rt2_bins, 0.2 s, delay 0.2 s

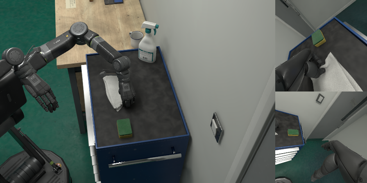R 364 58 316, 0 0 -100, 100 0 0, 96, tips 15 -12 123, 21 106 124, 4 106 125, -13 107 122, -28 104 102. L 488 428 17, -8 6 -100, -78 61 10, 3, tips 14 -35 125, 20 -54 126, 4 -53 126, -13 -47 122, -27 -49 109. Camera 1183 -471 1377, -38 55 -74, 82 57 1

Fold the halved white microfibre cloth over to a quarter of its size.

0 129 128 128 128 128 128 0 128 128 128 128 128 128 128 128 128 128 128 128 128 128 128 123 132 147 122 122 128 255 128 128 128 128 128 128 128 128 128 128 128 128 128 128 128
